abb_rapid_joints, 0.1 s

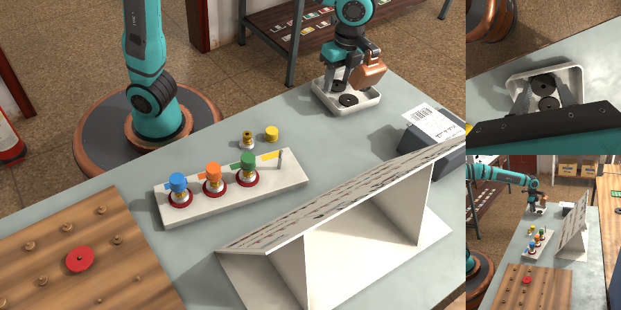R joints -11 2 108 0 70 43, 652 112 21, 0 0 -100, 54 84 0, 47. Camera 866 -693 664, -36 54 -76, 83 55 -1
MoveAbsJ [-10.8,2.2,107.8,0.0,69.8,43.1], vmax, fine, tool0;
g_MoveTo 46.8;

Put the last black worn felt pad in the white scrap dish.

MoveAbsJ [-10.9,2.3,108.1,0.0,69.5,43.2], vmax, fine, tool0;
g_MoveTo 60.8;
